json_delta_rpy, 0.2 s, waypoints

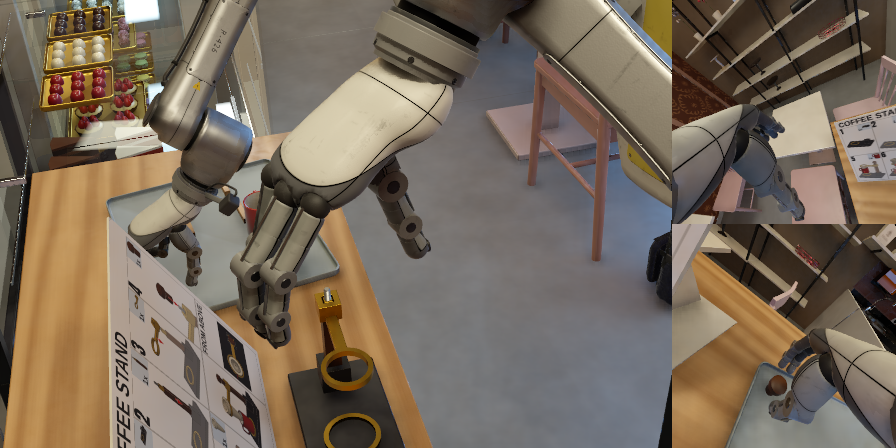R 572 -534 46, 0 0 -100, 94 -35 0, 52, tips 13 17 134, 25 85 135, 7 85 135, -11 43 71. L 663 93 506, 0 0 -100, -100 0 0, 104, tips 9 10 133, 25 -112 135, 7 -113 135, -11 -113 131. Base. Camera 922 519 899, -42 -69 -58, -83 56 -7

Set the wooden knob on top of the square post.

{"right": {"position": {"x": -0.3, "y": 0.0, "z": -8.4}, "rotation": {"roll": -0.1, "pitch": -0.1, "yaw": -0.1}, "thumb": {"thumb_x": -0.2, "thumb_y": -0.2, "thumb_z": 0.0}, "index": {"index_x": 0.0, "index_y": 0.1, "index_z": 0.0}, "ring": {"ring_x": 0.0, "ring_y": 0.1, "ring_z": -0.2}}, "left": {"position": {"x": -0.1, "y": 0.0, "z": 0.0}}}
